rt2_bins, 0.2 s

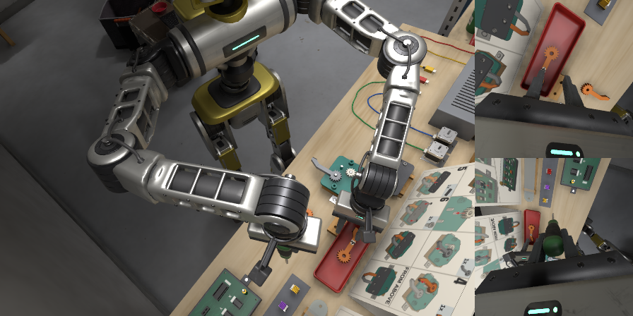R 532 -180 276, 0 0 -100, -72 -70 0, 29. L 549 -6 74, 10 -24 -97, -82 -57 6, 37. Base. Camera 661 -258 881, -49 14 -86, 50 85 -15

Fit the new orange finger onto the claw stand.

0 128 128 128 128 128 128 255 96 118 136 139 143 189 170 128 128 128
